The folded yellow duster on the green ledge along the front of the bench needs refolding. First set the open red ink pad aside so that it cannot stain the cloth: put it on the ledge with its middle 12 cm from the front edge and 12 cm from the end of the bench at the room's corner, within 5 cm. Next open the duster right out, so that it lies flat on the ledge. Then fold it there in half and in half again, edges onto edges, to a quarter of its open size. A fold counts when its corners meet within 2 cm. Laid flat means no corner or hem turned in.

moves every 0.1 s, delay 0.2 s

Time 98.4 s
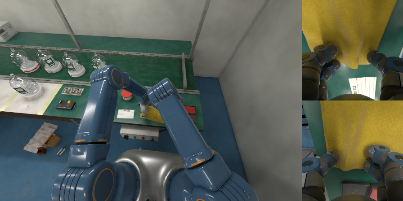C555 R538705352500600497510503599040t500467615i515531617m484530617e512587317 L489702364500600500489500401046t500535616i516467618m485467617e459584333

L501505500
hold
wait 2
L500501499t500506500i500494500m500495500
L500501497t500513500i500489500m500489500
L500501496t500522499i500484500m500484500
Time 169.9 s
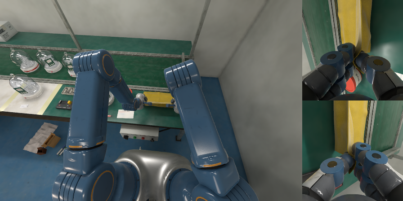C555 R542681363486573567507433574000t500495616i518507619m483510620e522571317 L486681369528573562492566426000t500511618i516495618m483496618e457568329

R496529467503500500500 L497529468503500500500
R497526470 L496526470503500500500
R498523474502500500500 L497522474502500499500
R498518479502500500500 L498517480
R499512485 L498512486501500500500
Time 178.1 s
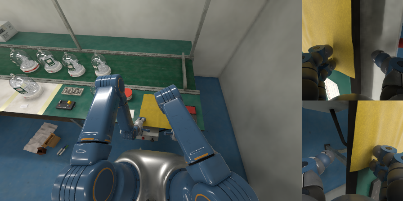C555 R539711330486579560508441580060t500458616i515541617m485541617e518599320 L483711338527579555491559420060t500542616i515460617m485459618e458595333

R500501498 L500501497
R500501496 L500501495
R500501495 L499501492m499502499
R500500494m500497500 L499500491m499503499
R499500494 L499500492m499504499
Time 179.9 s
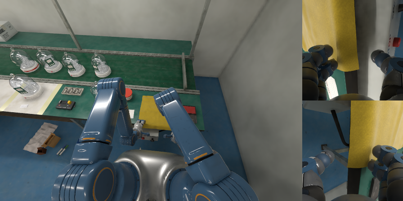C555 R538710327487571569507431572059t500458616i515541617m485538618e516607318 L482710333528571564492569428059t500542616i515460617m485462617e458604333

R499501501520500498500 L500502501520500498500
R499501503519500498500 L501501502519500498500
R500501507516500499500 L501501507516500498500
R501501510513500499500 L501501511513500498500
R501501510510500499500 L500500511510500499500
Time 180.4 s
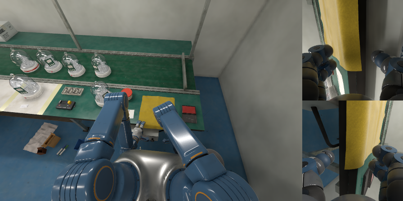C555 R537711328489542590504410543060t500458616i515541617m485540618e517625314 L483711334530543585495590457060t500542616i515460617m485460617e459623329

R501500508507500499500 L500500508507500499500
R500499504
hold
hold
Rt500505500i500495500m500495500 L500500500t500495500i500505500m500505500
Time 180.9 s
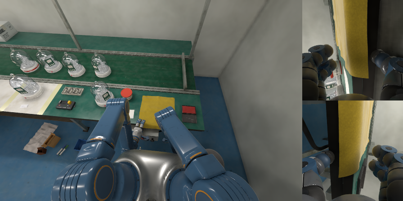C555 R538711332489530595503405530060t500458616i515541617m485540618e518629313 L483711338531530590497595469060t500542616i515460617m485460617e460627327

R500499499 L500499499
R500498499t500505500m500495500 Lt500495500i500505500
R500498499t500505500i500495500m500495500 L500498499t500494500i500505500m500505500
R500498499t500505500i500495500m500495500 L500498498t500494500i500505500m500505500
R500498499t500505500i500495500m500495500 L500498498t500494500i500505500
R499498498t500505500i500495500m500495500 Lt500494500i500505500m500505500
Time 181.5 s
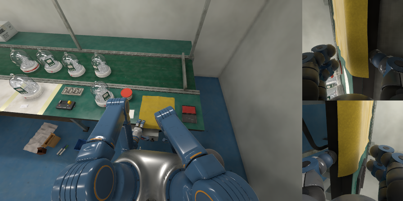C555 R538710332489530595503405531049t500464616i515536617m485535618e518628313 L483710338531530590497595469048t500536616i515465617m485465617e460627327

Rt500506500i500495500m500495500 L500498499t500494500i500505500m500505500
R500498499t500505500i500495500m500495500 L500498499t500494500i500505500m500505500
R500498499t500506500i500495500m500494500 L500498499t500494500i500505500m500505500
R500498499t500506500i500495500m500494500 L500498499t500494500i500505500m500505500
R500498498t500506500i500495500m500494500 L500498498t500494500i500505500m500505500
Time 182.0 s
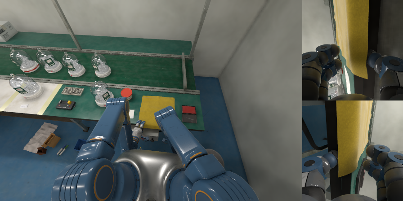C555 R538709331489530595503405531036t500471616i515529617m485529618e518628313 L483709337531530590497595469034t500528616i515471617m485471617e460626327

R500498498t500506500i500495500m500494500 L500498498t500494500i500505500m500505500
Rt500506500i500495500m500494500 L500498499t500494500i500505500m500505500
R500498499t500506500i500495500m500494500 L500498499t500497499i500505500m500505500
R500498499t500501500i500495500m500494500 L500498499t500499499i500505500m500505500
R500498499t500501499i500495500m500494500 L500497499i500505500m500505500
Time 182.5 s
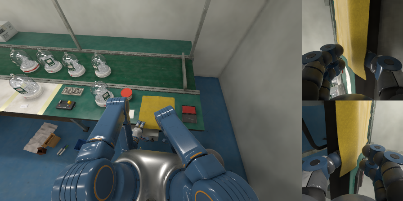C555 R538709330489530595503405531022t500477617i515523618m485521618e518627313 L483709336531531590497595469022t500522617i515477618m485477617e460626328

R499497498i500494499m500494499 L500497498i500506500m500505500
Ri500494499m500492502 Li500506500m500505500
Ri500494500m500492502 Li500506500m500506500
Ri500495501m500492500 L500500500i500507502m500507502
Ri500494503m500492498 Li500507501m500507502
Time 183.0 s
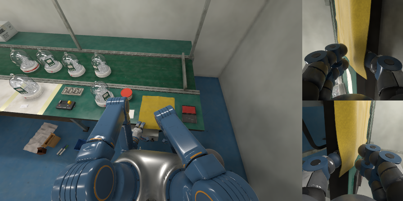C555 R537708330489530595503405530015t500477617i515516617m485514620e517627313 L483708336531530590497595469015t500522616i515484618m485483618e460626328

Ri500493501 L500499500i500507500m500508500
R500499500i500493500 Li500507499
R500498500i500493498m500498499 L500498500m500506498
R500498500
R500498500 L500498499
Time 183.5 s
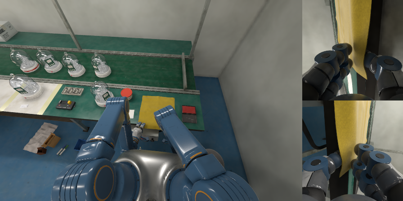C555 R537707330489530595503405531008t500478616i515510620m485506619e517627313 L483707336531530590497595469007t500521616i515491620m485491619e460625328

Li500502499
R500498500m500504502 L500498500
L500498500t500498499i500498501m500497501
R500498500t500503499i500502501m500503501 Lt500496498i500499500m500499500
R500498500t500506497i500499499m500498499 L500499500t500495500i500501500m500501500
